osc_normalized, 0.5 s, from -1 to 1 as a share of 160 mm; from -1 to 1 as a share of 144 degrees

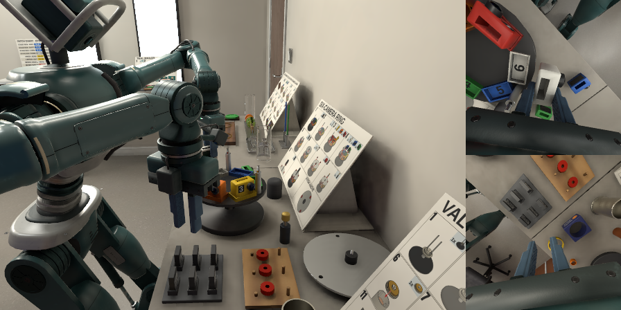R 347 -314 198, 0 0 -100, 87 -50 0, 24. L 364 125 159, 0 0 -100, -49 87 0, 29. Base. Camera 424 -774 505, 1 93 -37, 100 -2 -2

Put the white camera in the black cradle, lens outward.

[0.000, 0.000, 0.000, 0.000, 0.000, 0.000, 0.56, 0.134, -0.227, -0.021, 0.000, 0.000, 0.000, 0.65, 0.000, 0.000, 0.000]
